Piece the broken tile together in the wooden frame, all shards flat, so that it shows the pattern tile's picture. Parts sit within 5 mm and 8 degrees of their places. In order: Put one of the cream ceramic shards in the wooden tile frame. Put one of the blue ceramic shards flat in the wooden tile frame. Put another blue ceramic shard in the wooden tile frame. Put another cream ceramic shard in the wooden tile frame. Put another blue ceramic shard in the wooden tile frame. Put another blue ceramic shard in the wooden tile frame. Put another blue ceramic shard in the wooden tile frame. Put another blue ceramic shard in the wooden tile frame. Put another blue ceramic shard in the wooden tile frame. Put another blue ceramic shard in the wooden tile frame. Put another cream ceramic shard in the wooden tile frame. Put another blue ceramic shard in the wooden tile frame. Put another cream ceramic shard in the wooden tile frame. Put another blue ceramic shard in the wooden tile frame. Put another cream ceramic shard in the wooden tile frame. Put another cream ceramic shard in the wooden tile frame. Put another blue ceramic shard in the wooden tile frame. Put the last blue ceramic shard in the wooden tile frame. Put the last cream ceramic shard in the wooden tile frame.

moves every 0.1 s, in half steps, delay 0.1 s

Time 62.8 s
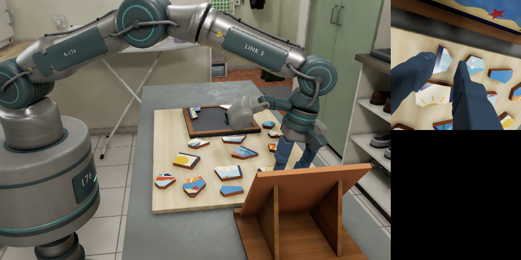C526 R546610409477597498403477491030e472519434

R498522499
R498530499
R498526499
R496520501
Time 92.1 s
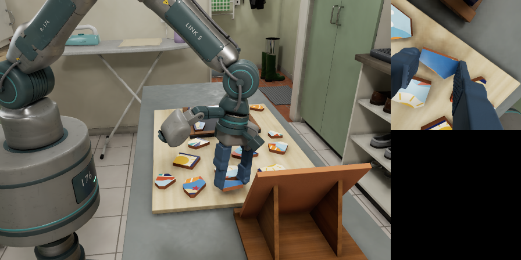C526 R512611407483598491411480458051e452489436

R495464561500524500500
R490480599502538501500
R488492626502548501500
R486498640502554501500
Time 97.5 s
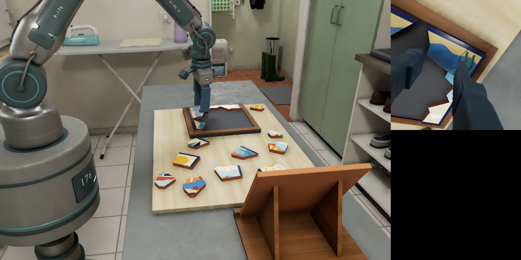C526 R501606522494598518470481594045e439479483

R537492388502560499500
R539496374500568500500
R542496371500570500500
R543498369500570500500
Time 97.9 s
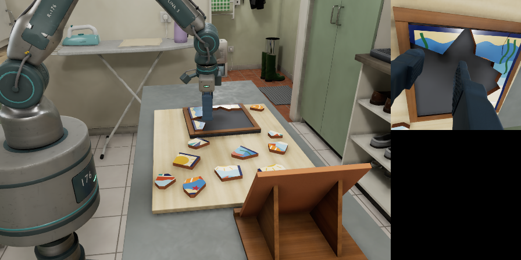C526 R509605500502598521511479597045e439477473

R543498369501570498500
R543498369499570498500
R541496368499570498500
R543496367499570498500
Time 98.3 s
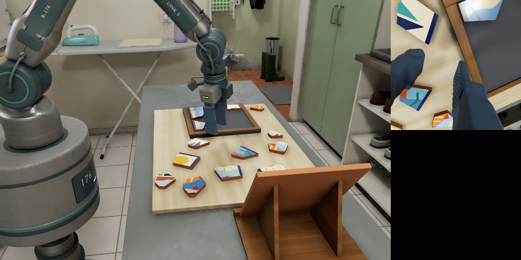C526 R518605474512598518556479580045e441476461

R543498367501570498500
R541498368498570499500
R541498368498570499500
R541498368499570498500
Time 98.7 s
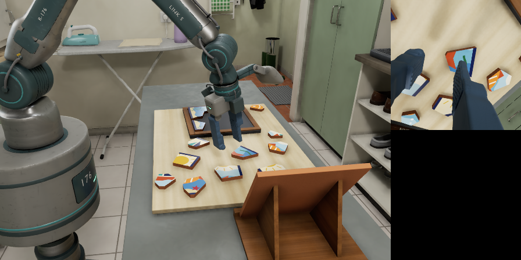C526 R527605447519598511587478544045e443478451

R543498369499570498500
R540500370497568497500
R538504376496566499500
R531512394498556499500
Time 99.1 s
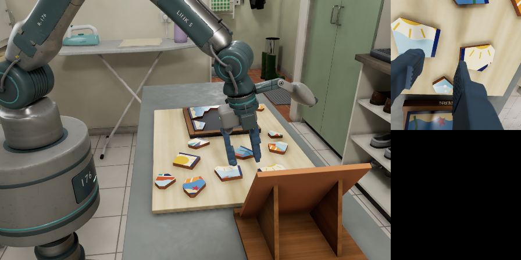C526 R535605421522598501597478499045e447483442

R526516418499544498500
R517514449497528497500
R507508475496516499500
R502502494
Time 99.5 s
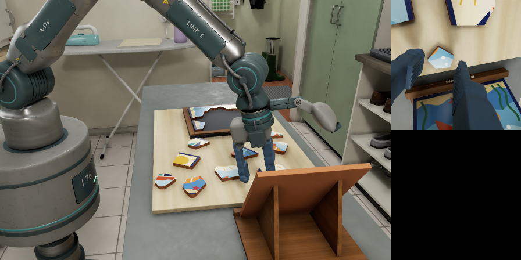C526 R540608406522597494593477472045e452489435

hold
hold
hold
hold
hold
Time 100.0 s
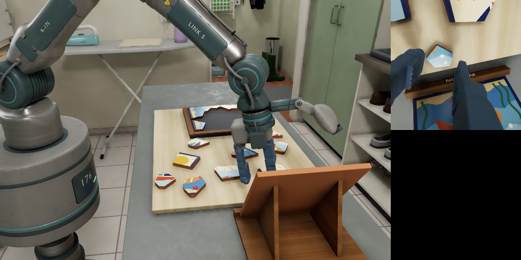C526 R541609406522597493593477471045e453490435

R499498504
hold
R499498504
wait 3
R498510501
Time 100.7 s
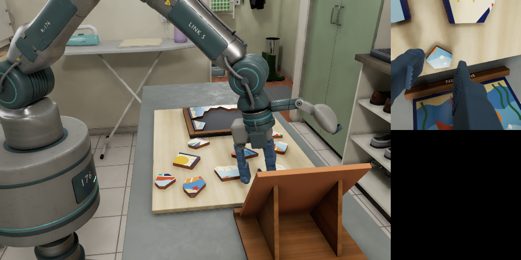C526 R541609406522597493593477471045e453490435

R498522501
R497530503
R497528503
R498520501
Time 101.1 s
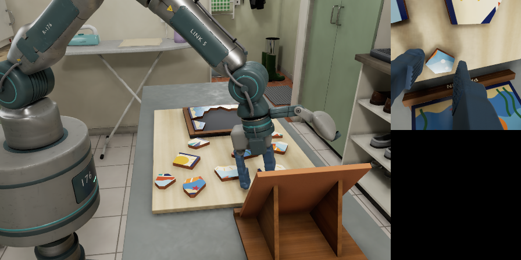C526 R541613406522597493593477471045e454492434

R498510501
hold
hold
R497498503
R498498501500500500489
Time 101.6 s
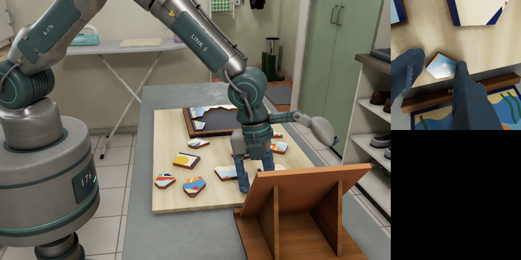C526 R540616406522597493593477471045e455493434

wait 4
R498496501500500500494
hold
hold
R498486501
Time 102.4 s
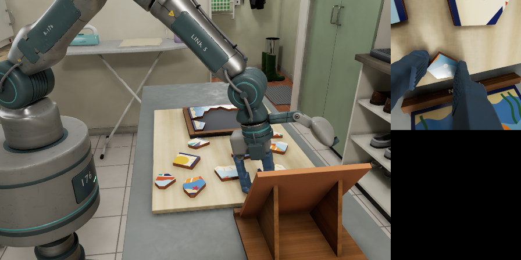C526 R540616406522597493593477471039e455493434

R497474503
R497458503
R497450510500498500500
R495452530500488500500
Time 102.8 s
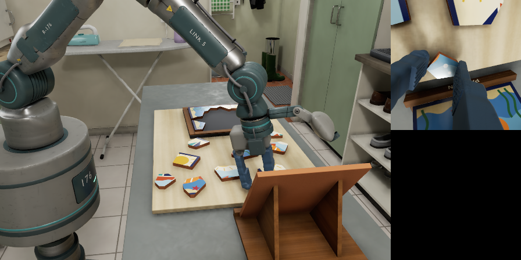C526 R540613406522597493593477471039e454491435

R489464557500476500500
R481480592498462499500
R476490618500452500500
R473496636500446500500
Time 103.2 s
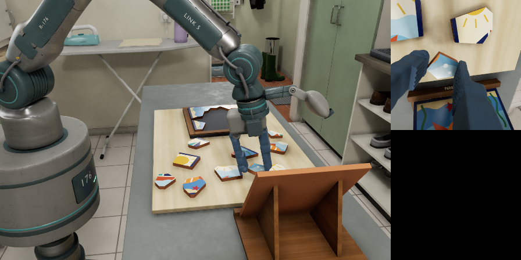C526 R538605417523597496596477485039e449485440

R474498638502446501500
R472498638502444501500
R473498636502444501500
R473498636502444501500
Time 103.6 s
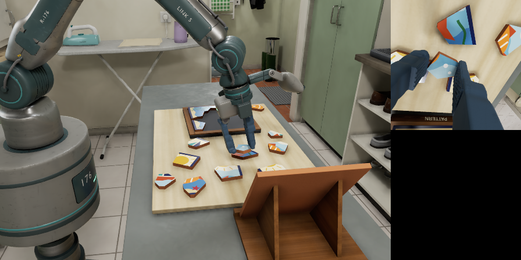C526 R533605444523597504595477522039e446480450

R472498638501444502500
R472498638501444502500
R471498635502444501500
R471498635502444501500
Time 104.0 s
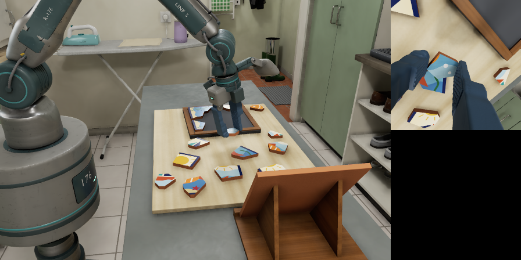C526 R528605467519598511582478553039e444478461

R471498635502444501500
R471498635502444501500
R471498635504444501500
R471500633504444501500
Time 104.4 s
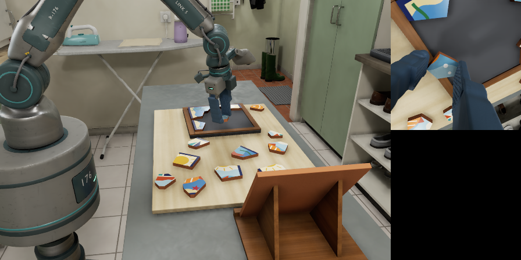C526 R522605498513598518552478583039e443479471

R473502628502446501500
R475506607502454501500
R480506584502466501500
R487506550502478501500
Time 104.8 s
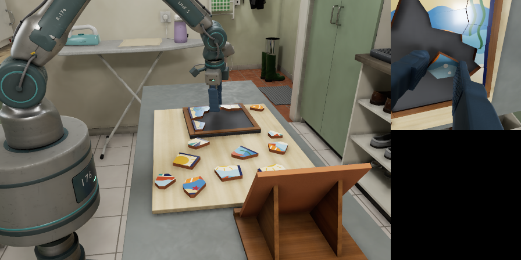C526 R517605521506598521522478595039e444482482

R492504527502488501500
hold
hold
hold
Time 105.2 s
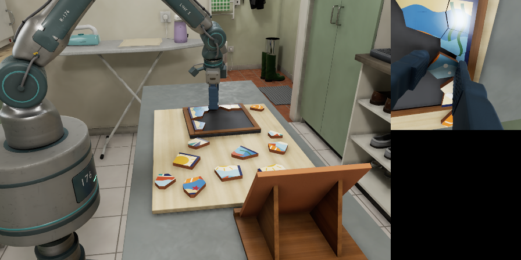C526 R514607530502597523508477597039e445484486

hold
hold
R499498496
hold
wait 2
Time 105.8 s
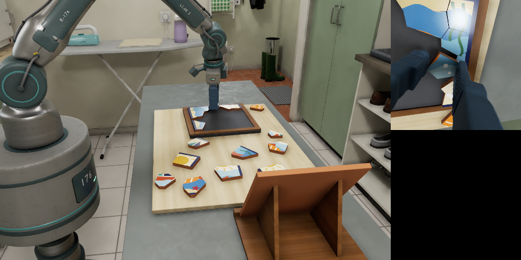C526 R515607530502597523508477597039e445484486

R496506501
R496514501500498500500
R496520501
R498518499
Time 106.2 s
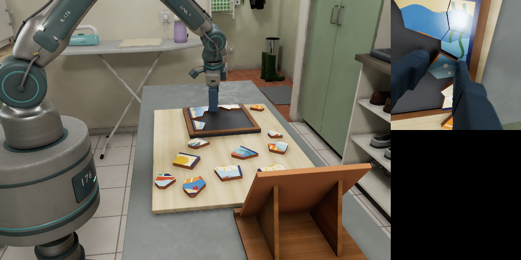C526 R514610530502597523508477597039e446485486

R498512501
R497506503
hold
R498498501
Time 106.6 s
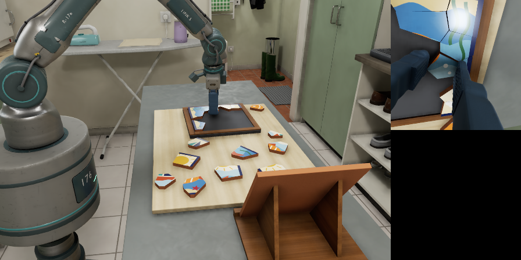C526 R514612531502597523508477597039e447487487

R498498499
R498498499500500500514
R496498499500500500503
hold
hold
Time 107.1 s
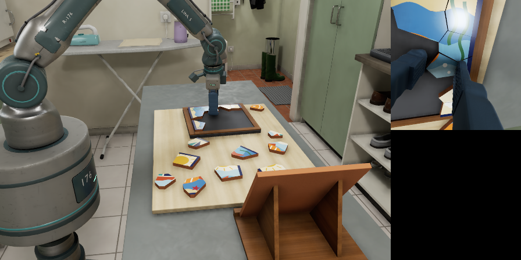C526 R514612531502597523508477597050e447487487

R499496498
hold
hold
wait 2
R498490499
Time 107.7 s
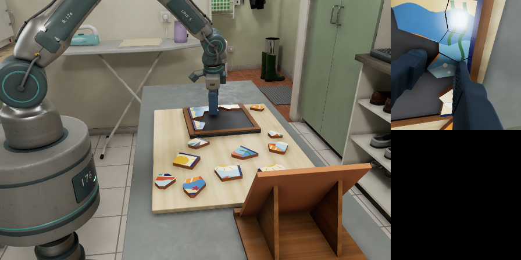C526 R514612531502597523508477597042e447487487

R499482498
R497470497
R496466491500504500529
R494466471500518500500
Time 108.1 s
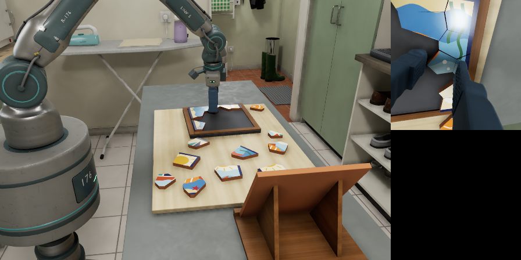C526 R514609531502597523508477597042e446486487

R492474441500536500500
R488484407500558500500
R485492379500574500500
R484496364500582500500
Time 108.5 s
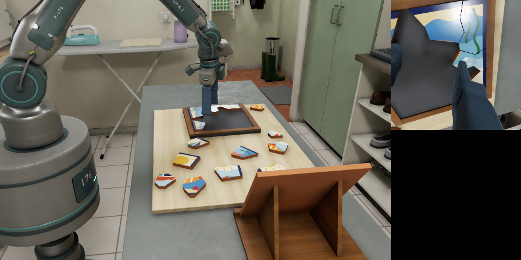C526 R513605518508597521536477590071e441480481

R484498362498584499500
R482498361498586499500
R482498361498586501500
R481498359498586501500
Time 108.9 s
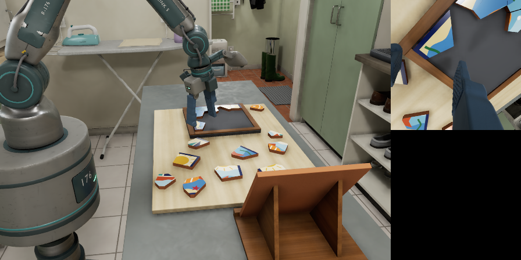C526 R510605490518597513581477554071e435473470

R481498357498586501500
R481498357498586501500
R481498359498586501500
R481498359498586501500
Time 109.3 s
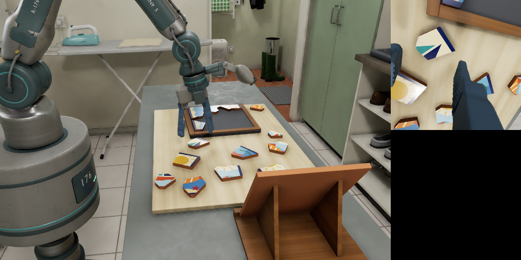C526 R506605462521598501598479499071e430470461

R479498358498586501500
R479498358498586501500
R478498360498586501500
R480500363498584501500
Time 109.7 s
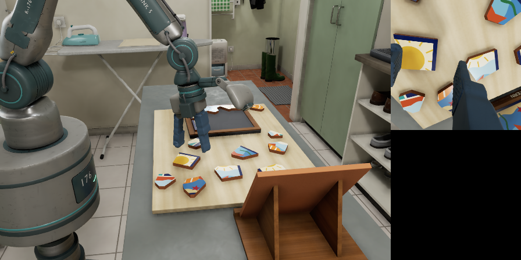C526 R503605434517598490580480444071e430470452

R478504369498580501500
R481512386498570501500
R485516410498556501500
R491514445498534501500
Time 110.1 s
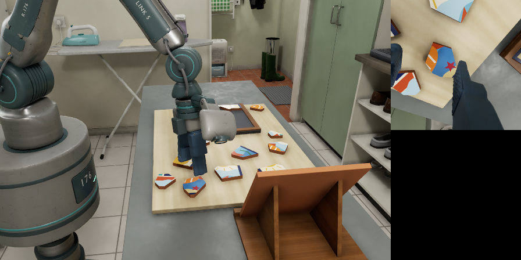C526 R499607410509598483541481411071e432472442

R495508474498518501500
R498502491
hold
hold
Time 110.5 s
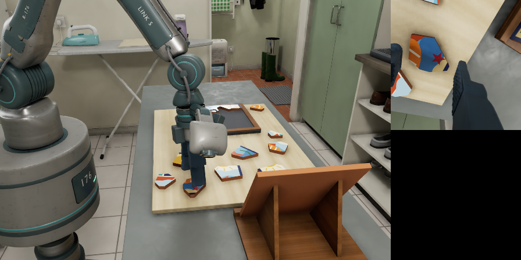C526 R499609404506598481530480407071e435474439

hold
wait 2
R499498504
hold
hold
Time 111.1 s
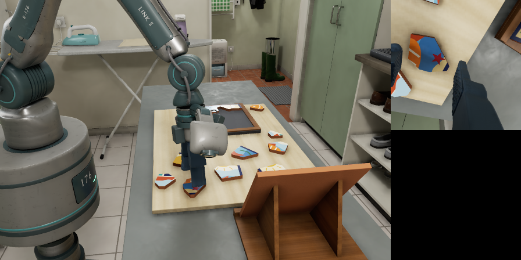C526 R499609404506598481530480407071e435474439

hold
R499510502
R499522504
R499530504
R499528502
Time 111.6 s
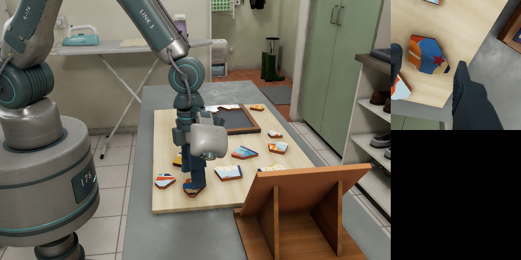C526 R499611405506598481530480407071e436476438

R498520501
R498510501
R498502501
R499500504
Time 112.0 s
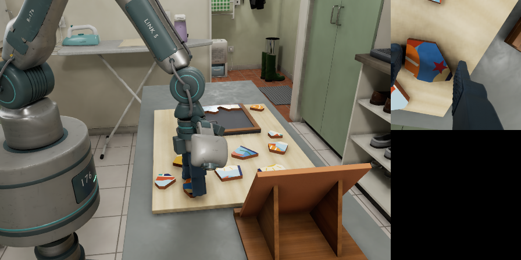C526 R499616405506598481530480407071e439478437

R499498504
hold
hold
R498498501500500500489
hold
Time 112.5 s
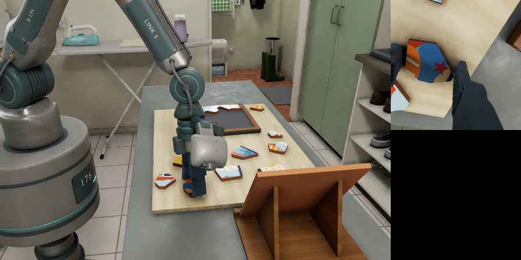C526 R499616405506598481530480407071e439478437

hold
hold
hold
hold
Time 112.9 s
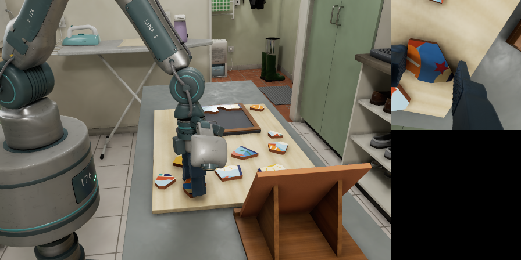C526 R499616405506598481530480407065e439478437

R500496500500500500494
hold
hold
hold
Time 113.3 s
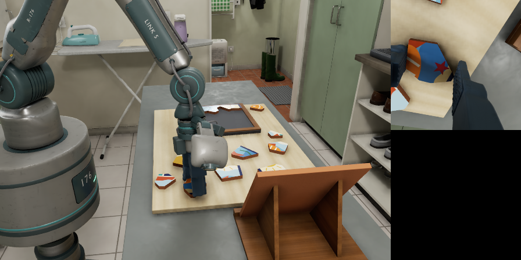C526 R499616405506598481530480407065e439478437

R497486503
R497474503
R497458503
R499450504500496500500
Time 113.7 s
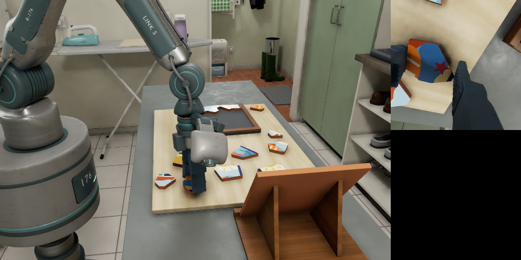C526 R499614405506598481530480407065e438477438

R499452516500478500500
R501464532498458499500
R499480552498432499500
R501492567500412500500
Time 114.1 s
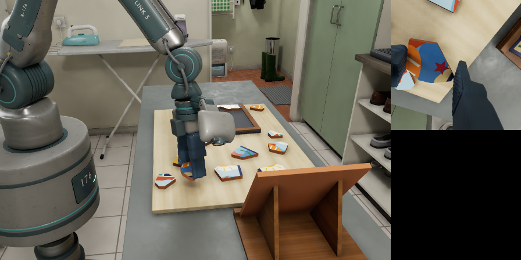C526 R499605408509598482543480412065e432472441

R501496575500400500500
R500498577500398500500
R498498577502398501500
R498498577502398501500
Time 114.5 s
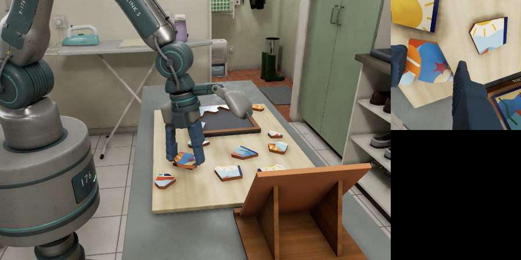C526 R499605424518598491592480466065e428469445

R500498577502396501500
R500498579502396501500
R498498579502396501500
R496498578502398501500
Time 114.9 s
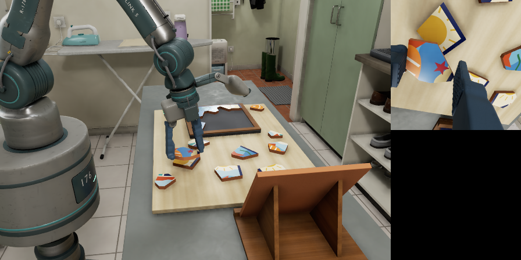C526 R499605439518598506591481535065e427469448

R496498578502398501500
R496498578501396502500
R496498576501396502500
R495498576501396502500
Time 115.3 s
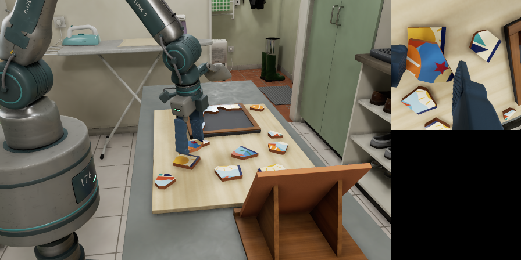C526 R498605455510598516545481588065e429469451

R495498576501398502500
R493498573502398501500
R493500573501398502500
R494498571499398502500
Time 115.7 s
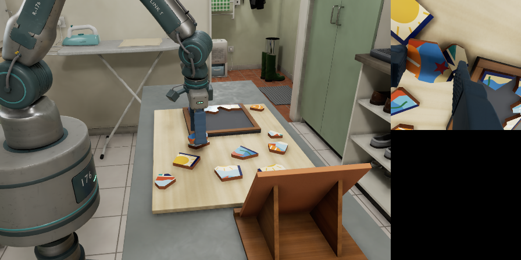C526 R497605469496598519475481595065e434472457

R496498572499398502500
R496498572500398500500
R496498570500398500500
R497498568500398500500
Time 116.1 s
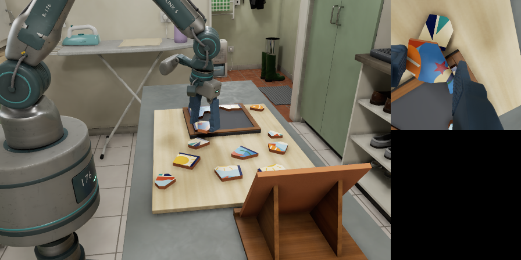C526 R497605484484598511419481555065e439475465

R497498568500400500500
R496502563500404500500
R496504555500418500500
R498508541500436500500
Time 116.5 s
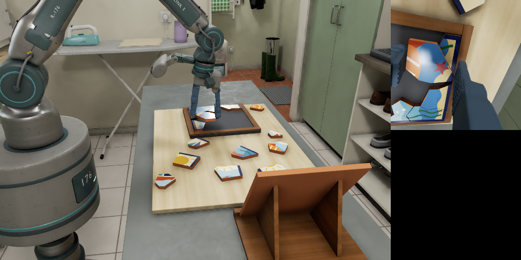C526 R496605497480598498403480490065e441478476

R499506525500460500500
R499502512501480498500
R499500504501494498500
R498498499
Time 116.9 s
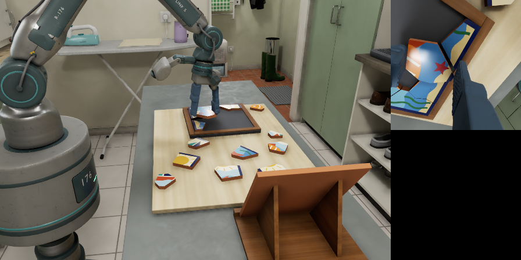C526 R496607502482598493408480465065e442480481

R499498498500500500500
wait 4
R497496497
hold
R497496497
hold
hold
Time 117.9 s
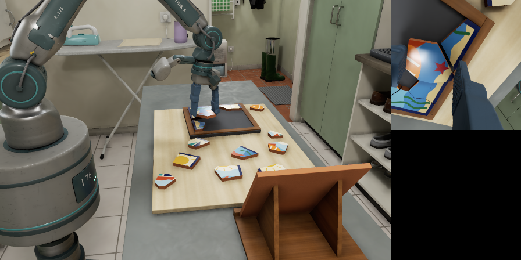C526 R496607502482598493408480465065e442480481

R499506498500498500500
R499514496500496500500
R499520496
R499518498
R492512500
